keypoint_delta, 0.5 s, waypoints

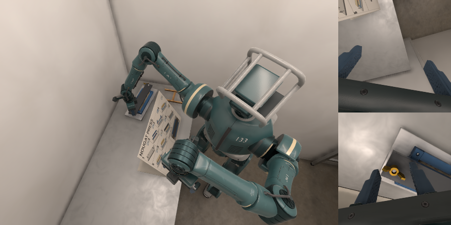R -246 988 674, 0 100 0, -33 0 94, 51. L 35 618 149, 0 100 0, 74 0 -67, 110. Base. Camera 1073, 0 83 55, 100 0 0

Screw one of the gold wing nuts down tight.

R500500500547500560453500440 L500500500 B500500500
